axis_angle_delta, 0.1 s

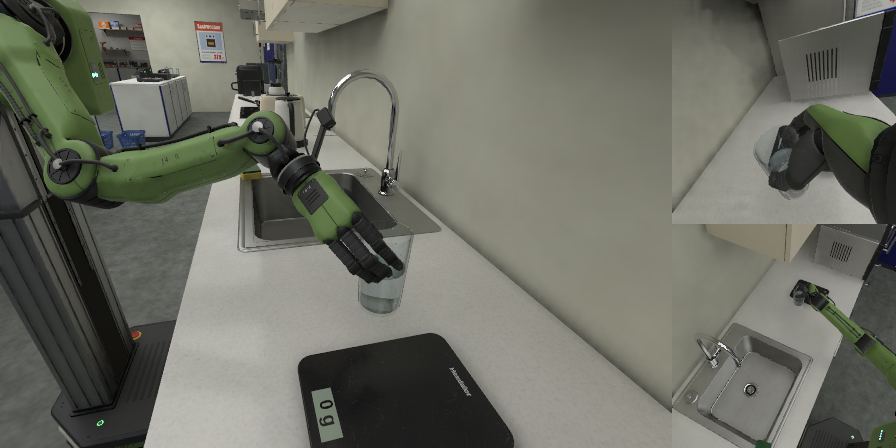R 633 -590 1058, 72 -7 -69, -11 -99 0, 60, tips 15 14 125, 20 90 127, 4 89 125, -12 88 122. Camera 470 -942 1288, 23 86 -46, 97 -25 3

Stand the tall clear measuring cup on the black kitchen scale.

position: -0.7 -4.9 0.2; rotation: -0.06 -0.01 -1.00 3.7; gripper: 4.5; thumb: 0.2 2.9 -0.7; index: 0.0 -0.7 0.1; middle: 0.1 -1.6 -0.2; ring: 0.0 0.0 0.0
